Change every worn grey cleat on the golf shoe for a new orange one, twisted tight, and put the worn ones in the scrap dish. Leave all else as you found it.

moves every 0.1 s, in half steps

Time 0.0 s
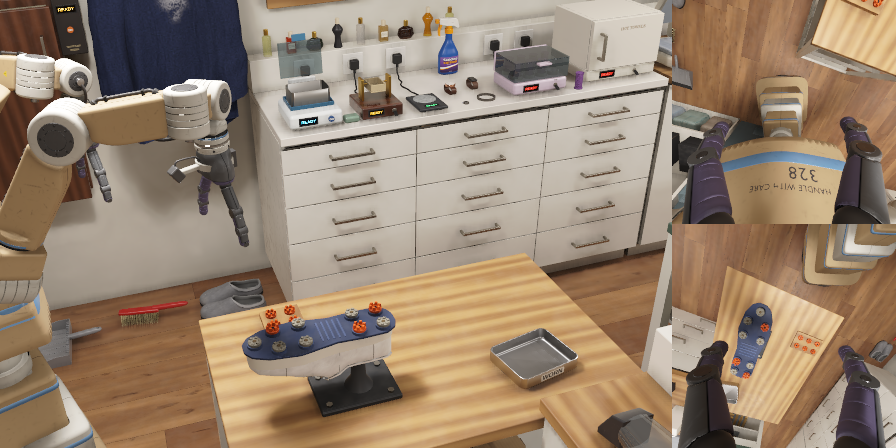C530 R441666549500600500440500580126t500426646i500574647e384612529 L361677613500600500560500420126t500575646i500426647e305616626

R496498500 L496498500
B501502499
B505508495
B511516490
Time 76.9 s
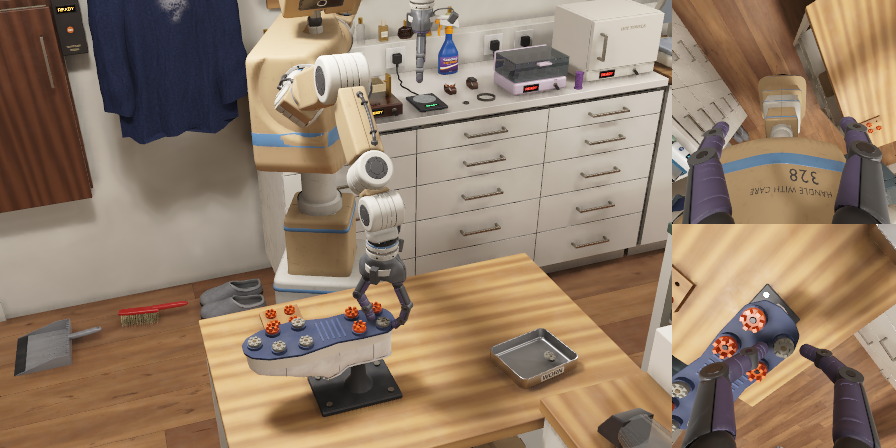C530 R511721544500600499588500452036t500473646i500526646e495617594 L545652709500600500486500401126t500575646i500426647e511586765

hold
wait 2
Rt500505500i500496500
R497498503
Rt500505500i500496500
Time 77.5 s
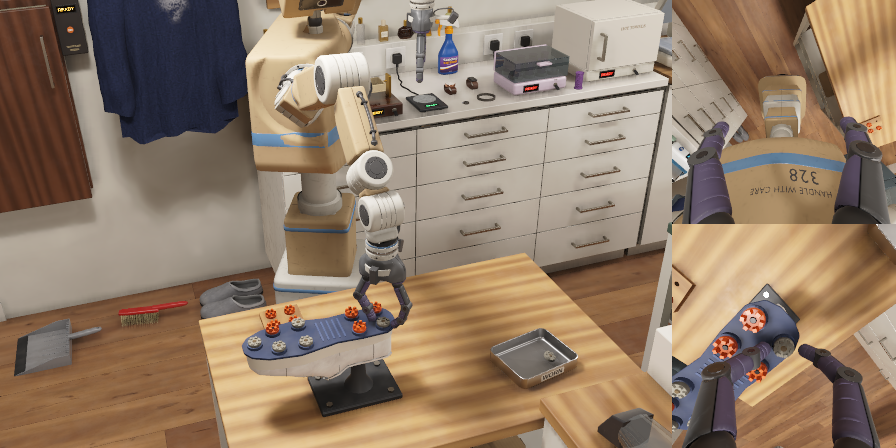C530 R511721544500600499588500452030t500477646i500524646e495617594 L545652709500600500486500401126t500575646i500426647e511586765

R497498503502500501500t500505500i500496500
Rt500505500i500496500
Rt500505500i500496500
Rt500501500i500500501
Rt500508497i500490497
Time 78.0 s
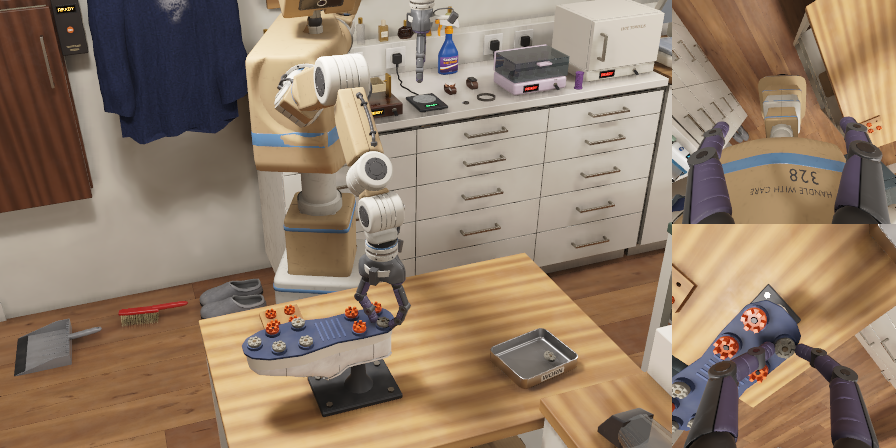C530 R511722544500600500588500452021t500482646i500520647e495617594 L545652709500600500486500401126t500575646i500426647e511586765

Rt500515493i500479491
Rt500520490i500471486
Rt500519491i500473487
Rt500519492i500473488
R499496502500498500500
R499496502500494500500
R499496504498490499500
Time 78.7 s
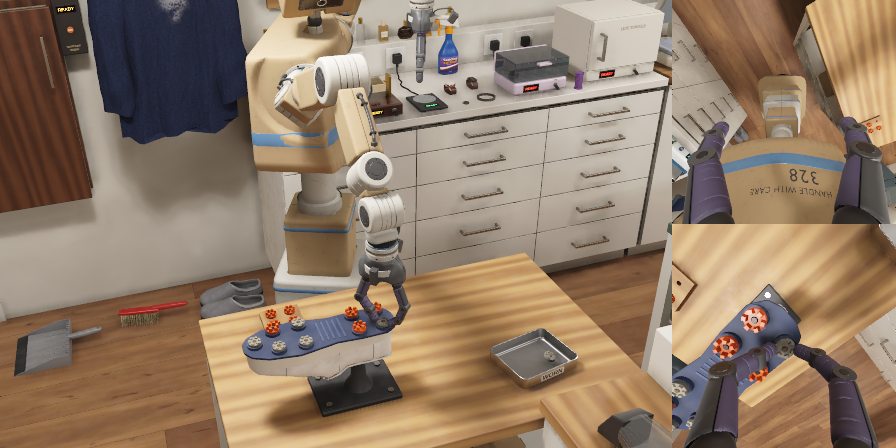C530 R511722544499600500589501454018t500483646i500518646e495617594 L545652709500600500486500401126t500575646i500426647e511586765

R499496504498486499500
R499496502500486500500
hold
R499496504500496500500
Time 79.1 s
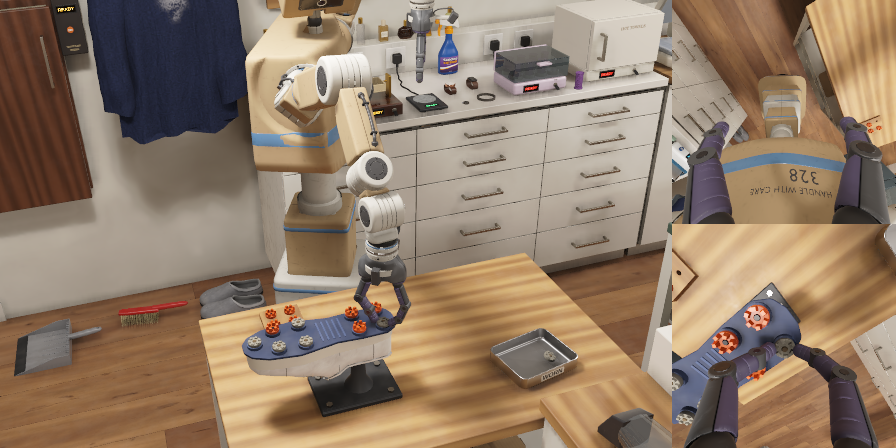C530 R511721544499600500592500461018t500483646i500518646e496617594 L545652709500600500486500401126t500575646i500426647e511586765

hold
hold
R499496502501494498500
R499496502501488498500
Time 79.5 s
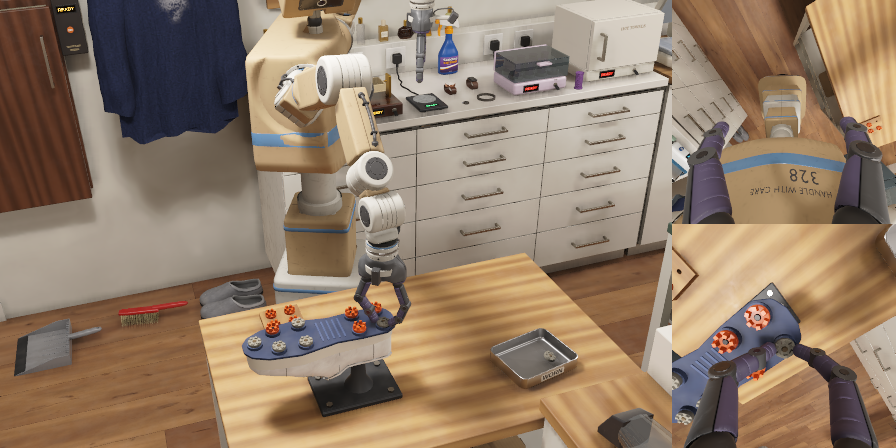C530 R511721544500600500593500463018t500483646i500518646e496617594 L545652709500600500486500401126t500575646i500426647e511586765

R499498504500484500500
R499498504498486499500
R499496504498492499500
R499496504500496500500
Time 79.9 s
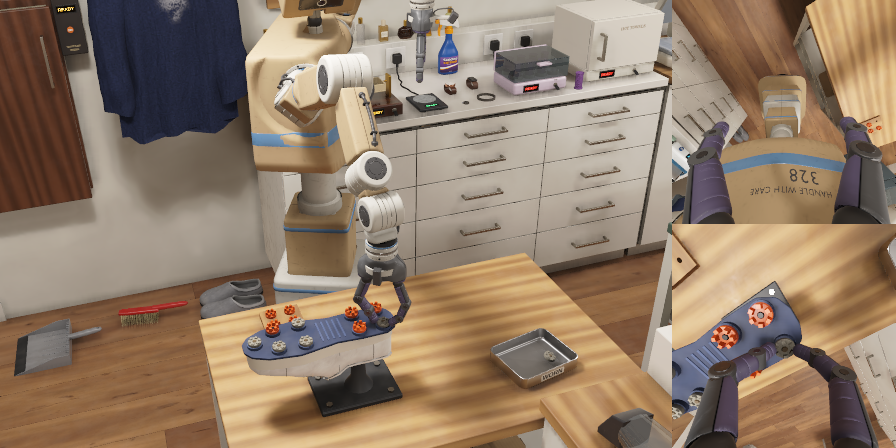C530 R511721544500600499596500471018t500483646i500518646e496617595 L545652709500600500486500401126t500575646i500426647e511586765

hold
hold
R499498504500492500500
R499498504500486500500
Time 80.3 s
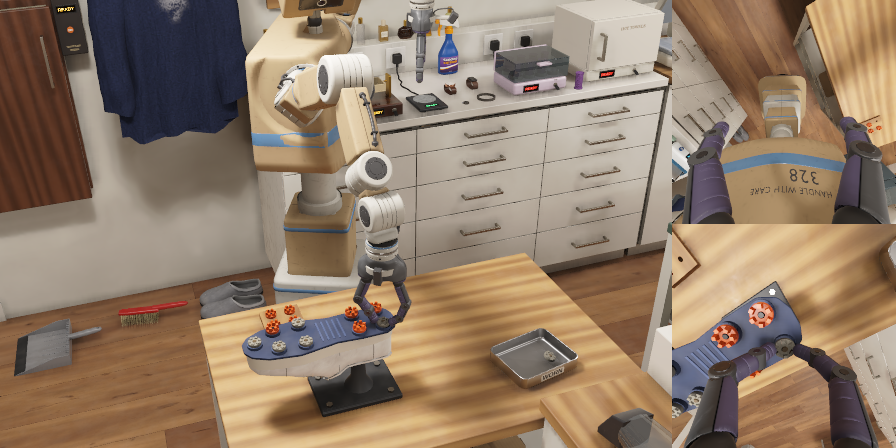C530 R511721544500600500596500473018t500483646i500518646e497617595 L545652709500600500486500401126t500575646i500426647e511586765

R499498504500484500500
R499498504500486500500
hold
hold
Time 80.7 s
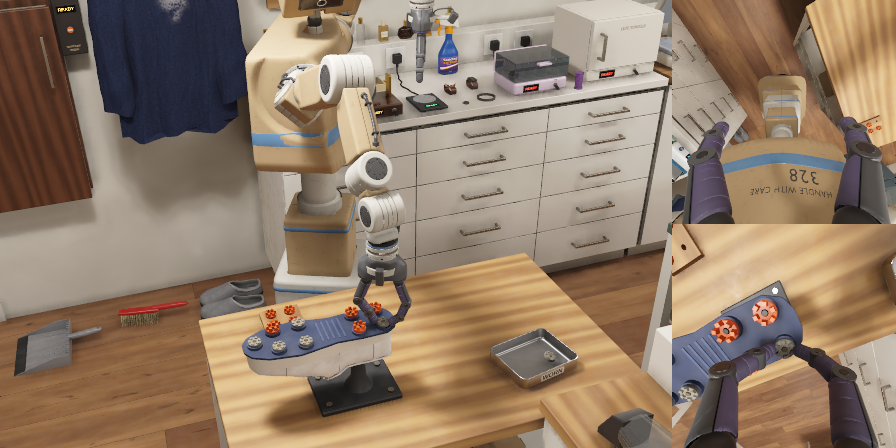C530 R511721544499600500598501481018t500483646i500518646e497617595 L545652709500600500486500401126t500575646i500426647e511586765

R499498504501478498500
R499498504501460498500t500518492i500476489
R499498504500454500500t500517493i500477490
R499498504500452500500
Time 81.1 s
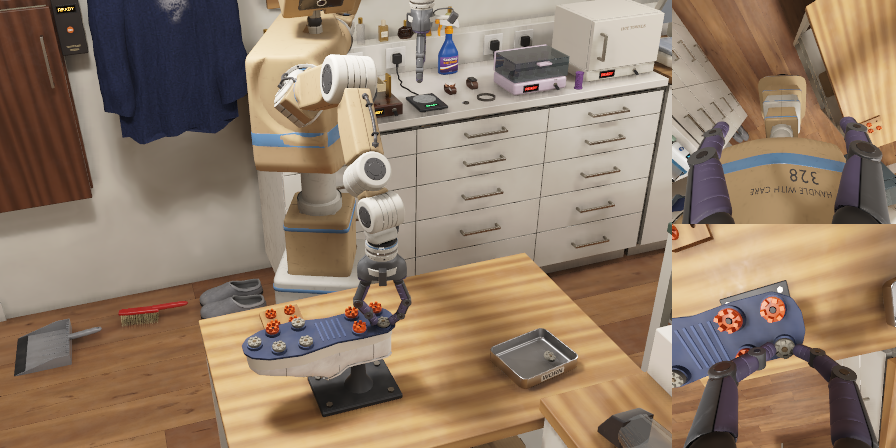C530 R512721544500600500600500504018t500483646i500518646e499618595 L545652709500600500486500401126t500575646i500426647e511586765

R499498504500452500500t500516494i500478491
R499498504500454500500
R499498504500454500500
R499498504498452499500i500479491
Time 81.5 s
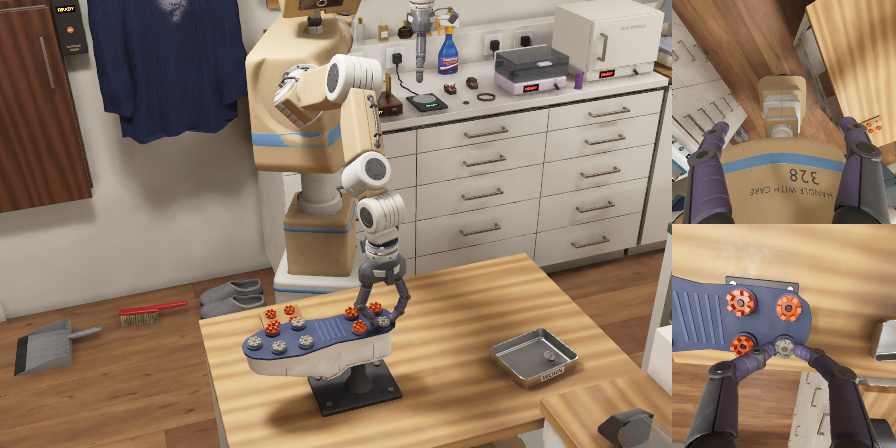C530 R512721545500600500593500538019t500483646i500518646e501619596 L545652709500600500486500401126t500575646i500426647e511586765

R499498504498452499500
R499498504500454500500
R499498504502454501500
R497498503500454500500
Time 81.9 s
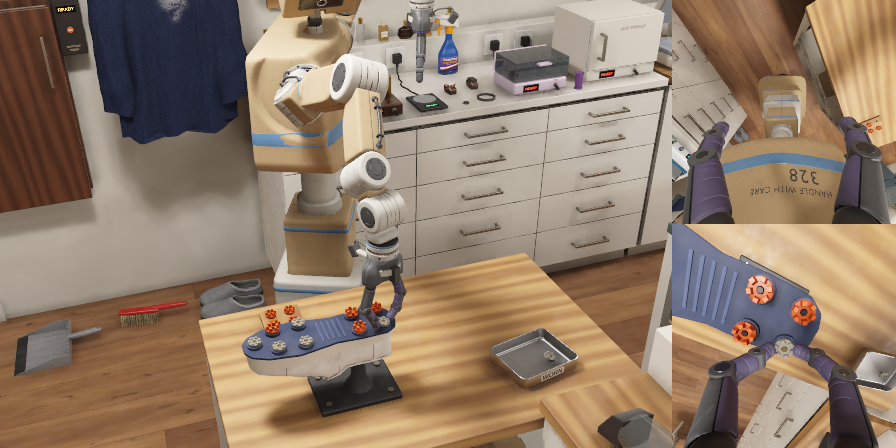C530 R513721545500600500574501567019t500483646i500518646e503620597 L545652709500600500486500401126t500575646i500426647e511586765

R497498503500452500500
R497496503500452500500
R497498503500452500500
R497498503500458500500
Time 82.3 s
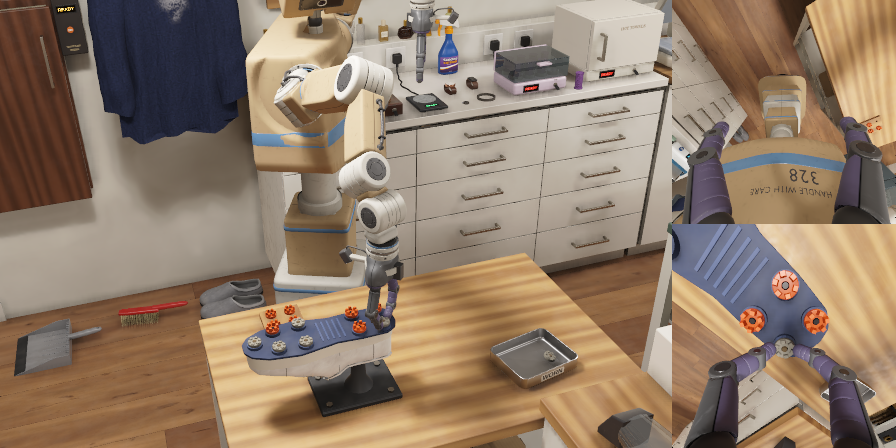C530 R513721545500600499546501589018t500483646i500518646e505622597 L545652709500600500486500401126t500575646i500426647e511586765

R497498503500474500500
hold
R497498503500498500500
hold
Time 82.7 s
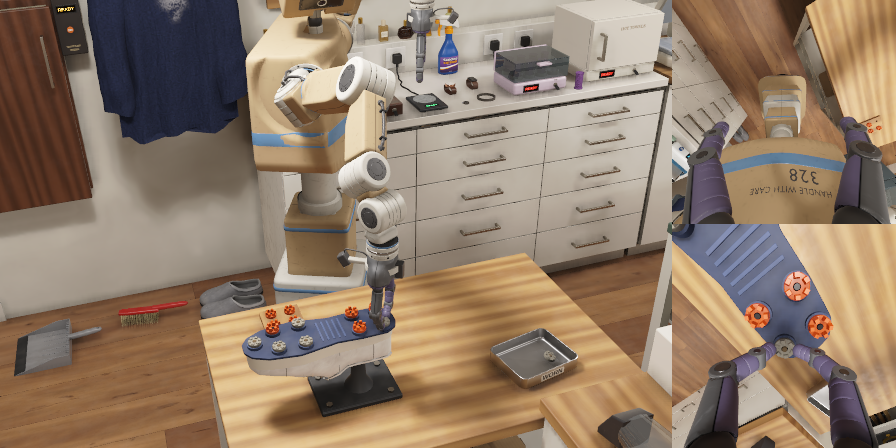C530 R513721546500600499535501594018t500483646i500518646e506622597 L545652709500600500486500401126t500575646i500426647e511586765

hold
R497498503500482500500t500513495i500483494
R497500503500462500500t500511496i500486495
R497500503500454500500t500509496i500488496
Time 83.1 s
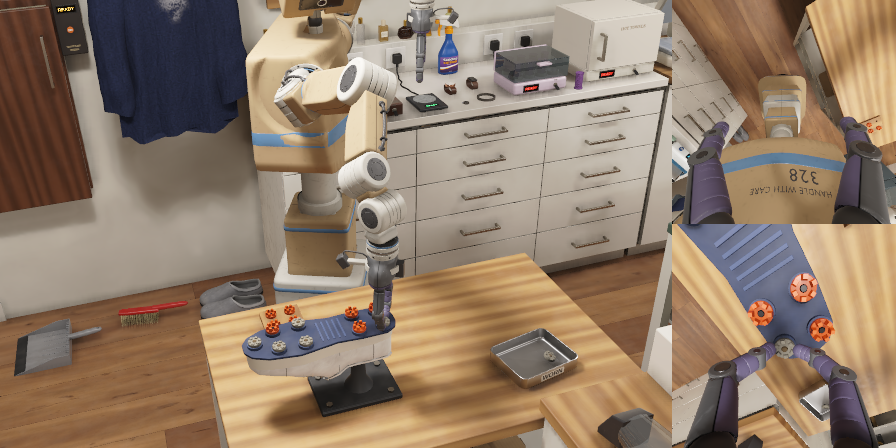C530 R513721546500600500522500598019t500483646i500518646e507623597 L545652709500600500486500401126t500575646i500426647e511586765

R497500503500452500500t500508497i500490497
R497500503500440500500i500491497
R497500503500426500500t500508498
R497500503500420500500t500507498i500492498
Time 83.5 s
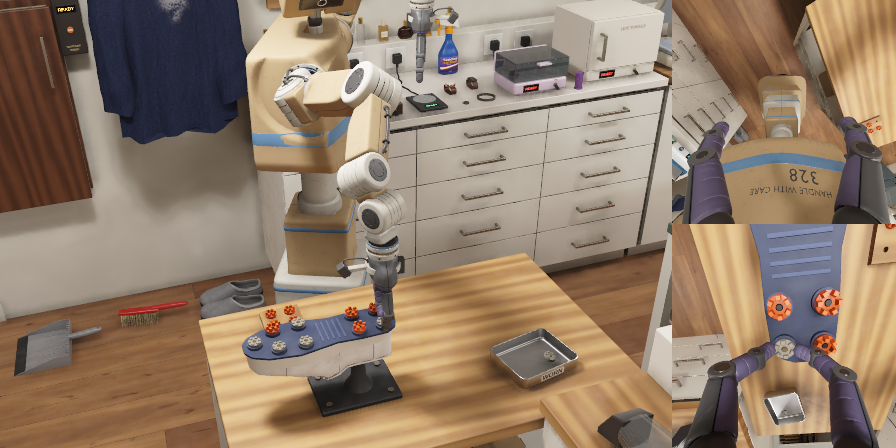C530 R513721547500600500476500597020t500482646i500519646e509626598 L545652709500600500486500401126t500575646i500426647e511586765

R497500503500418500500
R497500503500418500500i500493498
R495500503500420500500
R495500503500418500500
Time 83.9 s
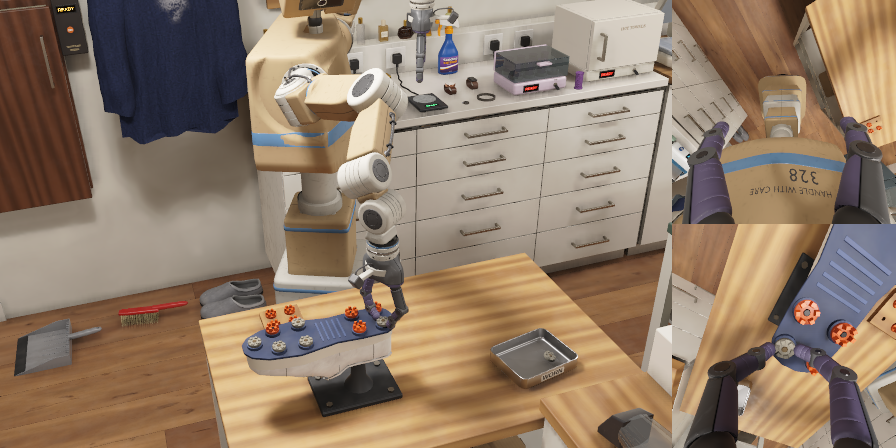C530 R512721547500600500425500566020t500482646i500519646e512630598 L545652709500600500486500401126t500575646i500426647e511586765

R495500503500418500500
R495500503500418500500
R495500503500418500500
R495500503500418500500e501516496
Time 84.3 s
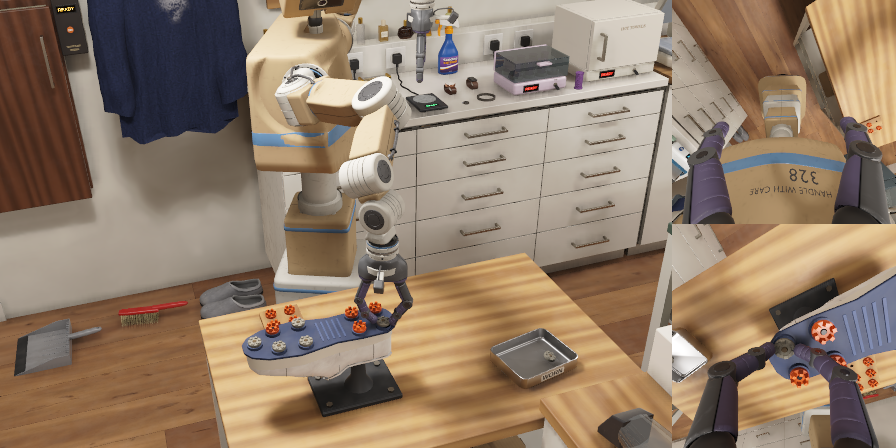C530 R511721548500600500401500511020t500482646i500519646e514634598 L545652709500600500486500401126t500575646i500426647e511586765

R495500503500420500500e499508498
R495500503500420500500e497502497
R495500503500420500500
R497500503500420500500e497504497
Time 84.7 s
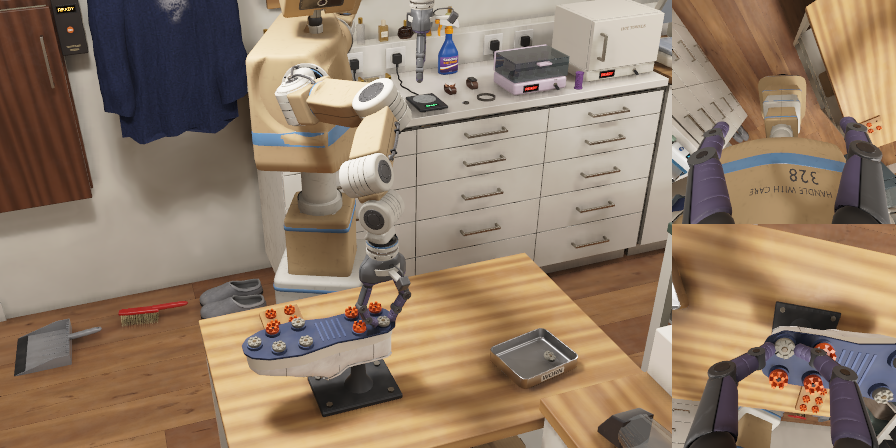C530 R510721547500600501412501452020t500482646i500519646e514635598 L545652709500600500486500401126t500575646i500426647e511586765

R498500501500420500500
R496498501498418499500t500506498e497504497
R496500501498420499500e499500498
R498500501500434500500e497500497
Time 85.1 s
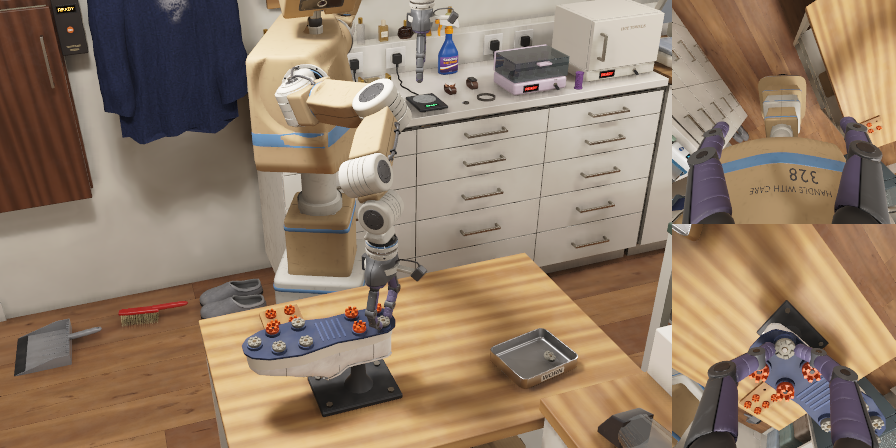C530 R510721547500600500455500411020t500482646i500519646e514634598 L545652709500600500486500401126t500575646i500426647e511586764

R498500501499448502500
R498500501500472500500
hold
hold
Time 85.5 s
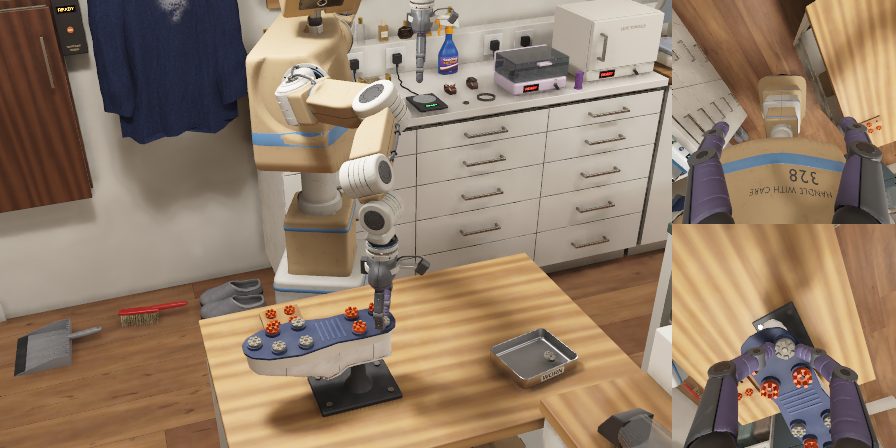C530 R510721546500600501478501403020t500482646i500519646e514635597 L545652709500600500486500401126t500575646i500426647e511586764

Rt500508497i500490497
R498498501t500513495i500482494
Rt500518493i500476490
R498496501i500475490
Ri500476490
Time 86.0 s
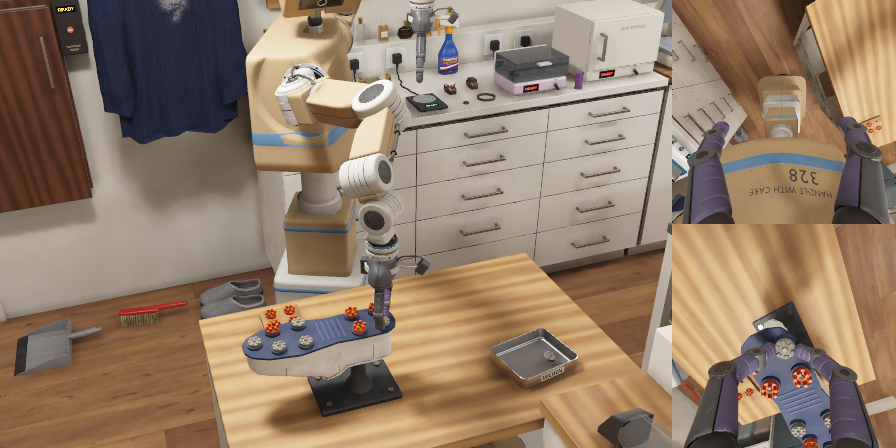C530 R510721546500600501478501403019t500483646i500519646e514635597 L545652709500600500486500401126t500575646i500426647e511586764

R498494501
R498492501t500518492
R497490503
R497490503e496490501
